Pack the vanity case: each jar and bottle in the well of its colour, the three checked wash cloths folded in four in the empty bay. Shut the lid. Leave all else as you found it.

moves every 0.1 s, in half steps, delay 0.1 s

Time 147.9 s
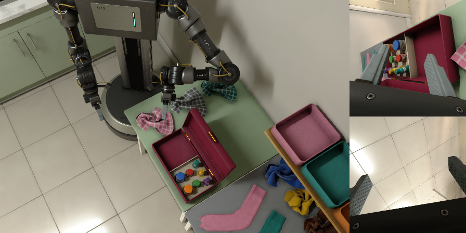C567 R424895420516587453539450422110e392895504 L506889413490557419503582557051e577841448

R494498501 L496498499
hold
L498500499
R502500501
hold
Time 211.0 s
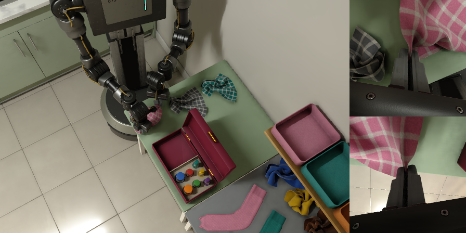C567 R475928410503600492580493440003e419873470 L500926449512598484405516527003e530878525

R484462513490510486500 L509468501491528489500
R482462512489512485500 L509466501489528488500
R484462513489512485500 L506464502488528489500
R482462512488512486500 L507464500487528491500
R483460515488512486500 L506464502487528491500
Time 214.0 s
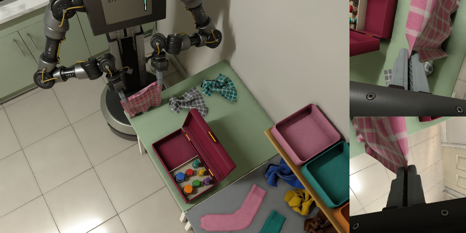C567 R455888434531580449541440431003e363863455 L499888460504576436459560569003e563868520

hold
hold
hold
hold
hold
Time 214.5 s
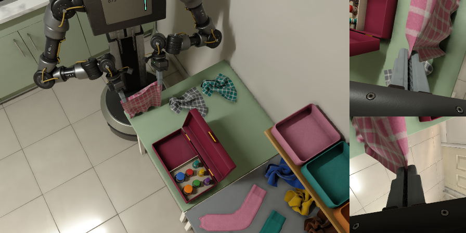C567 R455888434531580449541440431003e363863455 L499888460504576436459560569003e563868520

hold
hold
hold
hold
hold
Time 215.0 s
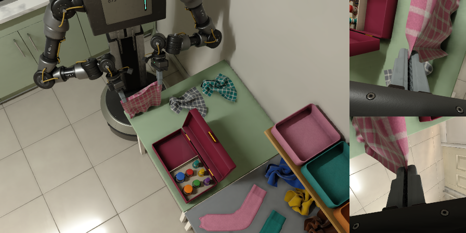C567 R455888434531580449541440431003e363863455 L499888460504576436459560569003e563868520

R500496500498500499500 L499496502
R499492502 L499492502
R498486503498500499500 L499486502497500501500
R498482503498500499500 L499482504496500499500
R498474503497500498500 L498474506496502499500
R498472503495500497500 L498470506496502499500
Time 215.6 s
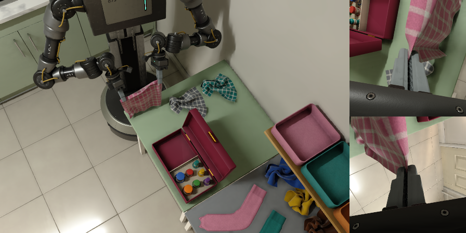C567 R455886434531579448540439432003e363863454 L498886460504576435459561568003e563868520

R497472505 L499472504496500499500
R496476502496500499500 L499478504497500498500
R499484502 L499484504497500498500e508492481
R500490500 L501490503e519482469
Le516484477
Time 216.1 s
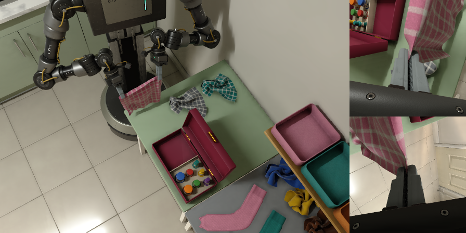C567 R454879435533577445540436434003e364862453 L498879462504573432461564566003e562868519

R500498500
hold
hold
hold
hold
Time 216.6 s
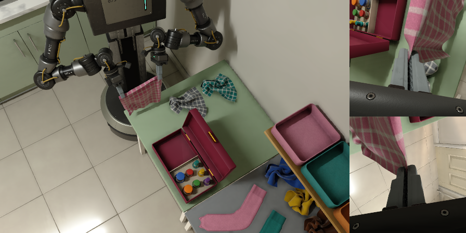C567 R454879435533577445540436434003e364862453 L498879462504573432461564566003e564866516

R500504500 L499504502
R497508501 L498508503
R497516501 L499514502503500499500
R498522499503500502500 L499520497504498501500
R502528490505500503500 L504528491507498500500
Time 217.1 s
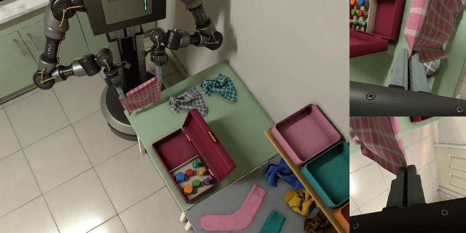C567 R454880435533577445539436434003e363862453 L498880462504573432461564566003e564866516

R507530483508500503500 L509532484509498501500
R514530476508500503500 L514530476509498501500
R518530471507500505500 L519530469509496501500
R520530465505500503500 L523530467509496501500
R520530465505500503500 L523530467509496501500
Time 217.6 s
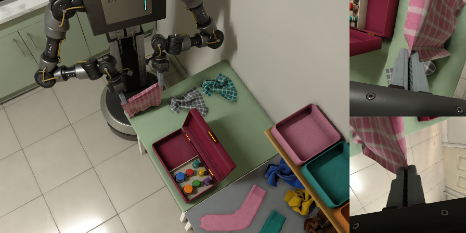C567 R456888430530581450542442430003e365865457 L500888457506578438459558570003e565866518

R521530466507500505500 L520532468510498500500
R522530464507500505500 L518532467510498500500
R520532465505502503500 L520532468508498498500
R520532465505502503500 L521532466507496500500
R520534465505500503500 L520532465507496500500
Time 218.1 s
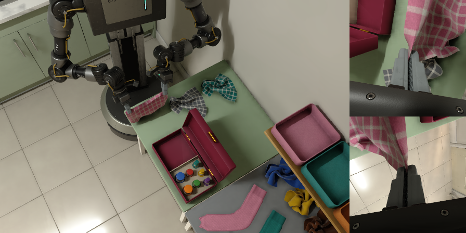C567 R461896422527585455544448427003e377874470 L506897448507583445457552574003e562869523

R520536465505500503500 L518534467508496498500
R518534467505500503500 L519534469508498498500
R519534469505500503500 L520534468508498498500
R519536469505500503500 L519536469507498500500
R518536467505500503500 L519536469506496499500
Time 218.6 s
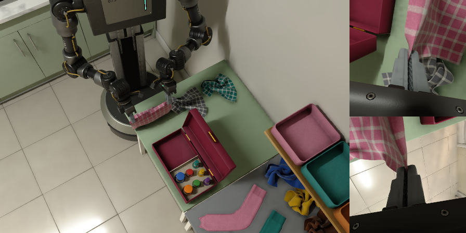C567 R466906413525588460545453424003e392878479 L511906440509587452455546577003e551874527

R519536469508500503500 L519536469508496498500
R519534472505500503500 L519532469508498498500
R514528476503500502500 L514528476506498499500
R509522480503502502500 L511520481503498499500
R506514487 L509514487503498499500
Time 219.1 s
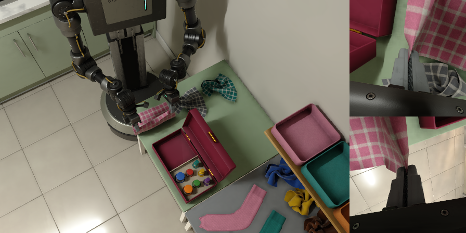C567 R471915405522591464547458422003e403878478 L515915432511590458454542578003e544875523

R506508492502500501500 L506508492503500499500
L502504497
hold
R500500500
hold
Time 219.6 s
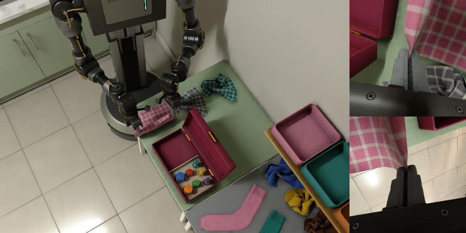C567 R472917403521591465547459421003e406877477 L517917430511591460454541579003e543875521

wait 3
R498500503 L499500502
R495502507498500499500 L497502505498500499500
R494504513497500498500 L493502510496500499500
R490504518497500498500 L490504515496502499500
R487506522495500497500 L485506521494502501500
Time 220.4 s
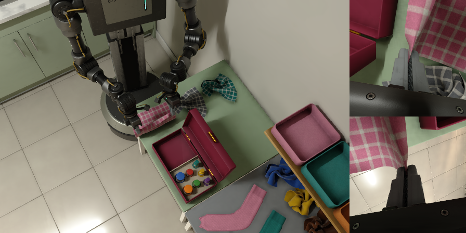C567 R471917404522591464546458422003e404878478 L516917430512590459454541578003e546875522

R483508527493500495500 L484508523493502500500
R482510529492500497500e461506524 L483510525490502500500
R483512532492500497500e461504524 L483514527490504500500
R482516529493500495500e460502523 L483516527490504500500
R483518527493500495500e459500520 L485518526492504502500
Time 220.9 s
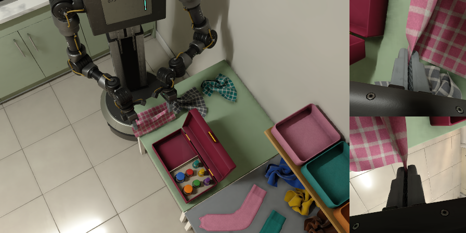C567 R467920411524588459545452425003e396879484 L512919437511587452455548576003e560869520

R485520526493500495500e464500521 L483520525492504502500
R485522526492500494500e465500522 L483524525490504500500
R485524526492500494500e467500523 L486524524488502499500
R485526521491500496500e470498523 L488526524490502498500
R488528521489500495500 L487528522491502496500
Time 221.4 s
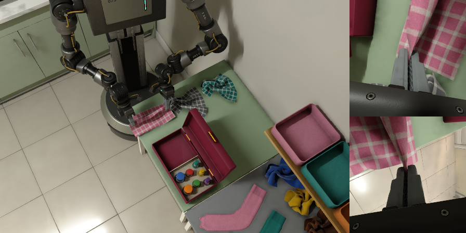C567 R463925418528584453543445428003e386879490 L508925443509582444457554572003e570859506

R487528518490500493500 L489530519490500493500
R487528518490500493500 L490530518490500493500
R489528516490500493500 L491528516492500494500
R493526514491500496500 L493526514493500495500
R495520511494500498500 L493520510495500497500e468516497
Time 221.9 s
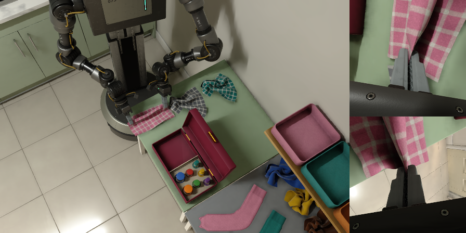C567 R460932423532578446540437433003e380878496 L506932448512576436460562567003e562857493

R497514508497500498500 L495514507498500496500e477518508
R497508505 L499508504e486514512
R499504502498500499500 L499504502498500499500e493508507
hold
R500500500
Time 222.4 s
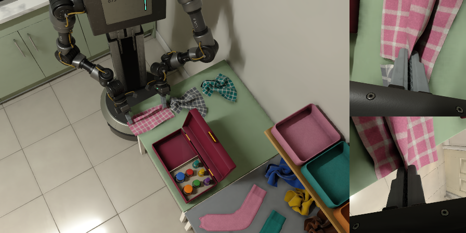C567 R459936424534575444538434435003e379878498 L505935449514574434462565565003e558860493

R500500500
hold
hold
R503500502 L503500502e502504508
R507500505 L507500505e506506516
R510500507 L513500506e509504518
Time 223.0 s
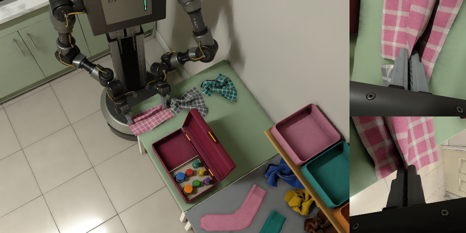C567 R460936425534575443538434435003e379878498 L505936449514574434462566565003e558860494

R510498507500500500514 L511500505500500500504e509504516
R508498506500500500505 L509498504e507504515
R505498503500500500508 L503498502500500500508e503506514
R501498503 L501498503e500506514
R499496504500500500507 L499498504500500500506e498508513
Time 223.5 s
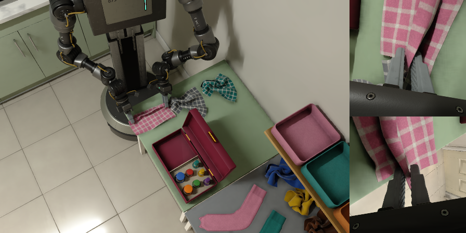C567 R461935426534575443538434435011e381878498 L507935450514574434462565565011e560862498

R498496506 L498496506e495508511
R496496509500500500506 L494496508500500500505e492510511
R491496513 L491496513e488512511
R489494516500500500505 L489494516500500500506e485512511
R487492518 L487492518e483512510
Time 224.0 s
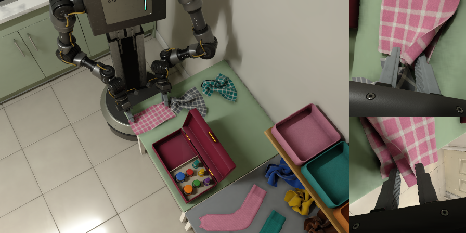C567 R460934428534575443539434435028e379878500 L506934453514574434462565566028e558864501

R486488520502500501504 L488488521499500502504e487512515
R486482520503500502500 L491482520501502503500e494514523
R487476518503500502500 L492476519501502506500e504512529
R490472518505500503500 L492472519503504507500e508510535
R491472513505500503504 L491474516503504507504e508506530
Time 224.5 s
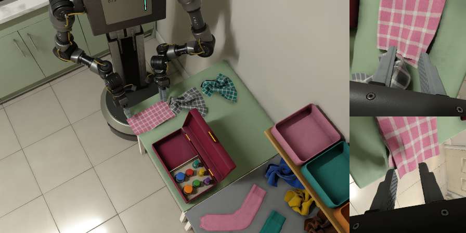C567 R457930433533577445539436434032e376877503 L503930458511575435461563567032e557867506

R493480510 L495480511e505506525
R495490507502500501500 L498488506501500503500e501504516
hold
R500498500
hold
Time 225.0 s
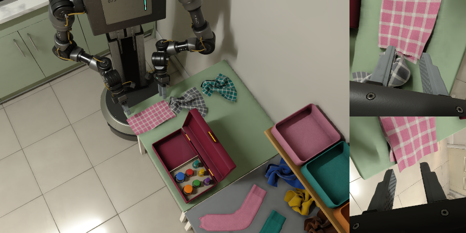C567 R456926435532579447540438433036e375877504 L502926460508576436460561568036e558868511

hold
R500500500503502499500 L499498497502500501500e502500504
R499500497506502499504 L502498494506498502500e506500509
R501502496511504498500 L504498488511494505500e511498512
R502502494516506499506 L504498483515492506504e517496517
R503502492519508496500 L508496479520490509500e521496526
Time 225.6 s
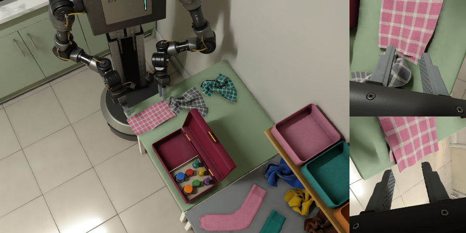C567 R456926435532580449539440430040e375877504 L503926459508578438458559569036e559868513

R503502492522508496505 L507492476523488509500e512508552
R501502491523508494500 L505490475522488510500e481526580
R501500491522508493500 L508490479520490509500e442540594
R501502496522508493504 L511492481520492509504e411544586
R502502494522510493500 L512492479522490510500e386540559
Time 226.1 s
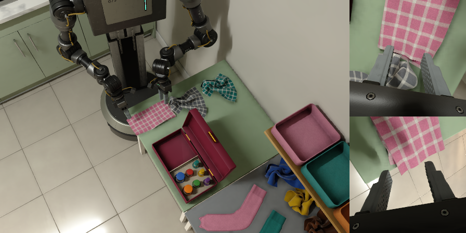C567 R456927432532587463531454417048e382878505 L504924452507589456447541574040e556872527

R503502492523514492500 L514494473524486512500
R503502492523520492500 L510496475524484512500
R502502494520524492504 L507496476520484509503
R500502493515528496500 L504494481514482507500
R499500494512530501500 L500496486508480506500
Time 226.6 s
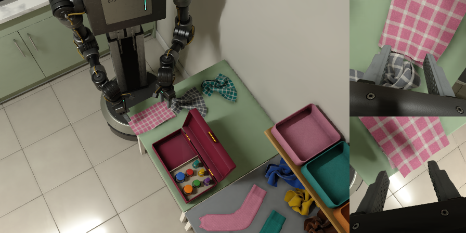C567 R457927431534591475515469406056e405878513 L507923447501597475435520574047e529879533

R496500495508532503500 L498498492507480505500
R495500497508534503500 L496500492505480503500
R495502497508536503500 L496500495503480502500
R498502496508536503504 L496500495503480502503
R498502499508534503500 L499500494502480504500
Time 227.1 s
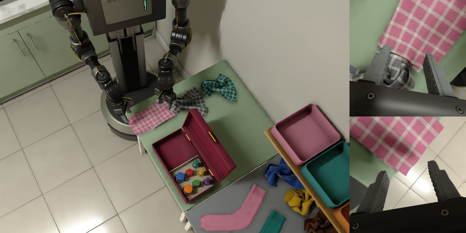C567 R456928429526593474486477404056e397879507 L506923445501598481423513562047e527879528

R498500499506534502500 L496500495504480505500
R496500499508534503500 L496500495504480505500
R497502498508534503500 L495500494502480504500
R499502497509536501500 L495500494502480504500
R498500499507536500504 L496502495502480504504
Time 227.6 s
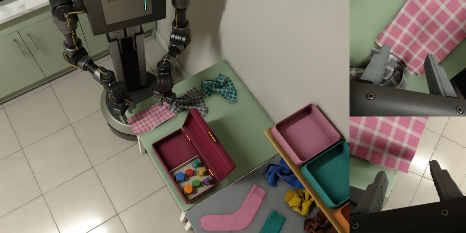C567 R455928429516595474460482410060e389879494 L505923444500599484413508549050e526879525

R498500499507534500500 L496502495502480504500
R498500499507534500500 L496500495502480504500
R498500499508534498500 L496500495502480504500
R498500499508534498500 L496500495501480506500
R500500500508534498500 L496500495501480506500
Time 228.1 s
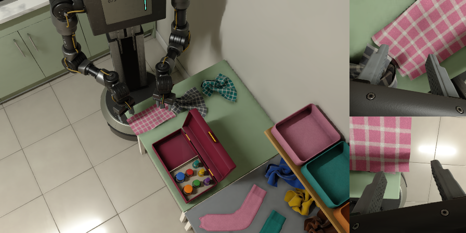C567 R455928429508597477432489428064e389879486 L504923442500599486405504531054e524878522

R500500500508536498506 L496500495501480506506
R500502500507534497500 L496500495502480504500
R498500499507534497500 L495500494502480504500
R500500500508534496500 L495500494501480506500
R500500500508532496500 L496502495501480506500
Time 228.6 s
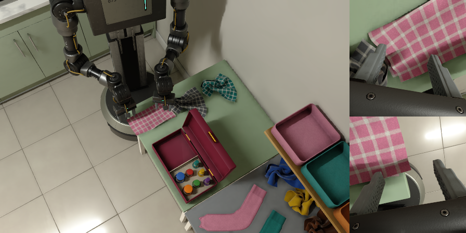C567 R455929428504598482413494452070e392879483 L503923440498599487401499513060e522878520

R500502500505530496500 L496502495501482506500
R500500500504524498500 L498500496501486503500
R500500500504518498500 L498500496499490502500
R501500498501512498500 L499500497500494500500
hold
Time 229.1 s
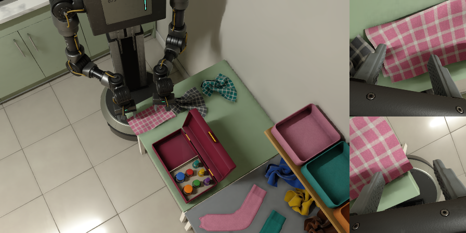C567 R455929428503599486403499474070e395879482 L502923439496599487400496499060e520878519

R500500500
hold
hold
hold
B500500507
B500500521
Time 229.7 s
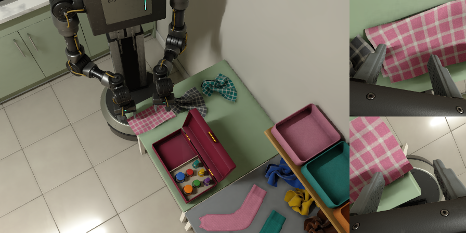C567 R455929428503599486403500476070e395879482 L502923439496599487400496498060e520878518

L502500501 B500500538
R504498501 L503500502499498502500 B500500553
B500500563
B500500566
B500500563
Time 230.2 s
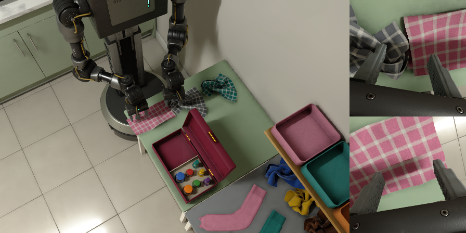C567 R473929430505599487408500460070e403879474 L518923449498599487402495480060e521878529

B500500555
B500500542
B500500524
R498500499
L497500498
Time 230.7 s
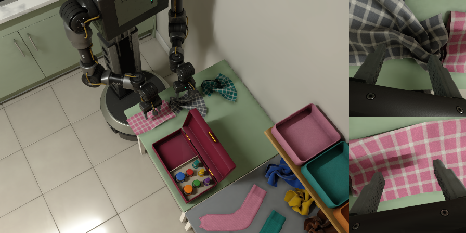C567 R489929434507599488416499446070e415879466 L531923460500599486406495465060e521878541

hold
hold
R499500502
hold
hold
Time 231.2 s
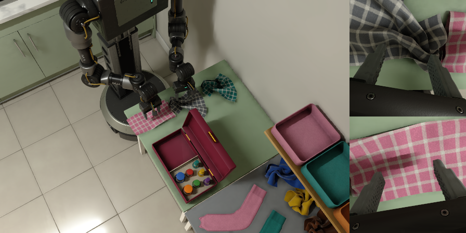C567 R488929434507599488416499446070e415879466 L530923460500599486406495465060e521878541

hold
R498506499502500501500
R498512499503500502500
R498522499507500505500
R497532498510500507500
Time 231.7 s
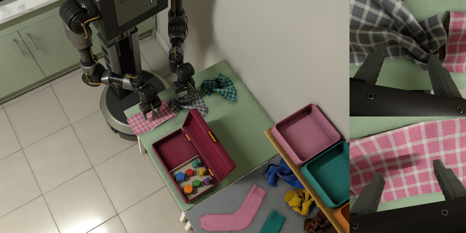C567 R488930434506599489416500446070e415879467 L530923460500599486406495465060e521878541

R494534498509500504500
R496532499508500503500
R498526499
R500520500
R498514499
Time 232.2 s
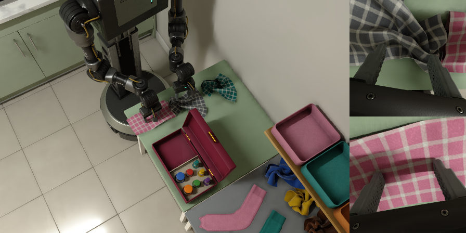C567 R487938434503600496416500446070e421879474 L530923460500599486406495465060e521878541

R500508500
hold
hold
hold
R500504500500500500494
hold
